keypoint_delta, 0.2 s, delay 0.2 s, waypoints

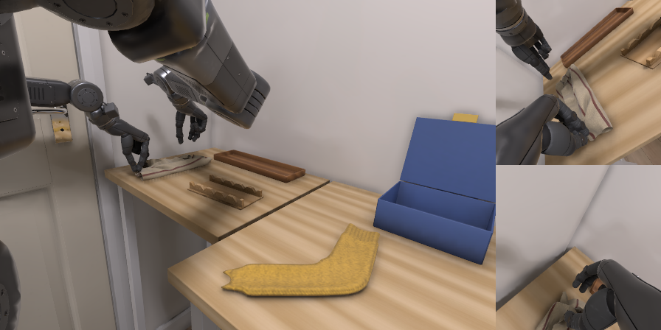R -192 192 880, -15 99 9, 49 0 87, 38, tips 15 20 125, 24 73 125, 6 73 125, -10 40 66, -21 39 60. L -301 245 734, 0 100 0, -68 0 -74, 0, tips 15 -39 125, 24 -47 125, 8 -49 127, -10 -43 56, -22 -41 51. Base. Camera 273, 1 30 95, 100 -3 0

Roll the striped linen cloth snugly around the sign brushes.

R500500499503499504497499497t500500500i500500500m500500500r500500500l501500500 L500500500497500496503500504t500502499i501490501m499492498r500502509l500502508 B500500500
